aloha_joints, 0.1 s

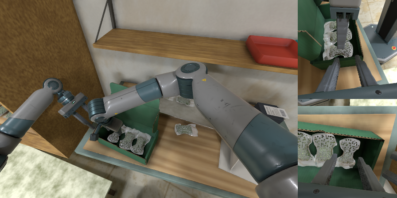R joints 83 -9 -107 94 -113 79 -47, 498 184 921, 25 1 -97, 40 91 12, 54. L joints 34 46 -29 94 96 -101 -82, 522 281 952, -25 -59 -76, -92 40 -1, 40. Torso joints 813. Base. Head 0 46. Camera 137 3 1539, 69 0 -72, 0 -100 0
[0.597, 0.803, -0.501, 1.636, 1.668, -1.754, -1.423, 0.32, 1.441, -0.152, -1.863, 1.648, -1.980, 1.371, -0.819, 0.43, 0.813, 0.000, 0.000, 0.000, -0.002, 0.802]

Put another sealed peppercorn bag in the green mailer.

[0.597, 0.803, -0.501, 1.637, 1.668, -1.754, -1.422, 0.32, 1.496, -0.122, -1.807, 1.755, -1.898, 1.440, -0.756, 0.46, 0.813, 0.000, 0.000, 0.000, -0.002, 0.801]
